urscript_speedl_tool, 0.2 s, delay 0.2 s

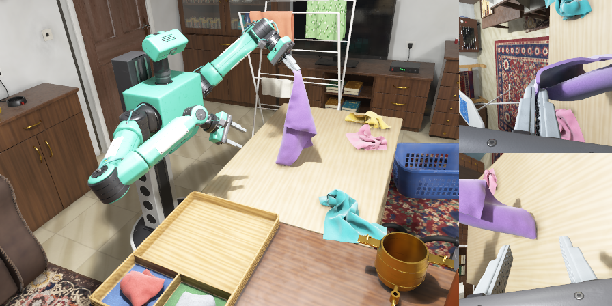R -2 649 1215, 74 62 26, -28 64 -72, 57. L 231 451 1392, 56 65 -51, -47 76 44, 3. Base. Camera 1668, -3 51 86, 100 7 0

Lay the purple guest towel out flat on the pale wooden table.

speedl(in_tool([-0.008, -0.013, 0.011, 0.02, 0.08, 0.65]), a=5) # right
rq_move(116) # right
speedl(in_tool([-0.002, 0.000, 0.000, 0.00, 0.00, 0.00]), a=5) # left
rq_move(255) # left
set_base([0.000, 0.000, 0.00])
